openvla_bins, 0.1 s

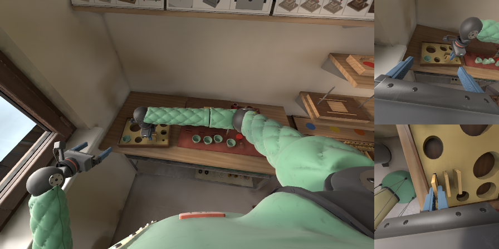R -228 79 929, 0 61 79, 2 -79 61, 7. L -394 102 654, 19 -36 91, 98 18 -13, 110. Base. Head -13 52. Camera 867, 0 -61 -79

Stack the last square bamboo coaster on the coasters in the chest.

128 129 129 128 128 128 11 128 128 128 128 128 128 255 128 128 128 128 128
